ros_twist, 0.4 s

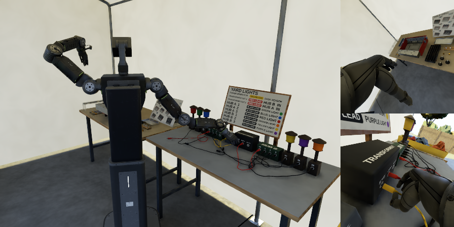R 41 -806 857, 16 -39 -90, -89 -46 4, 7, tips 14 26 90, 15 54 91, 5 37 62, -8 34 55, -18 33 49. L 480 304 1435, 0 0 -100, -100 0 0, 81, tips 13 10 103, 18 -89 104, 3 -90 105, -11 -90 102, -24 -88 86. Base. Camera -1462 -54 1570, 95 -16 -28, -16 -99 0

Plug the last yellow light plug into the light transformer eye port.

right_twist: {linear: {x: 0.001, y: 0.001, z: 0.004}, angular: {x: 0.00, y: 0.00, z: 0.00}}
right_gripper: {position: 0.005}
right_thumb: {thumb_x: 0.000, thumb_y: 0.006, thumb_z: 0.000}
right_index: {index_x: 0.000, index_y: -0.006, index_z: 0.000}
right_middle: {middle_x: 0.000, middle_y: 0.000, middle_z: 0.000}
right_ring: {ring_x: 0.000, ring_y: 0.000, ring_z: 0.000}
right_little: {little_x: 0.000, little_y: 0.000, little_z: 0.004}
left_twist: {linear: {x: 0.000, y: 0.000, z: 0.000}, angular: {x: 0.00, y: 0.00, z: 0.00}}
left_gripper: {position: 0.081}
left_thumb: {thumb_x: 0.000, thumb_y: 0.000, thumb_z: 0.000}
left_index: {index_x: 0.000, index_y: 0.000, index_z: 0.000}
left_middle: {middle_x: 0.000, middle_y: 0.000, middle_z: 0.000}
left_ring: {ring_x: 0.000, ring_y: 0.000, ring_z: 0.000}
left_little: {little_x: 0.000, little_y: 0.000, little_z: 0.000}
cmd_vel: {linear: {x: 0.000, y: 0.000}, angular: {z: 0.000}}
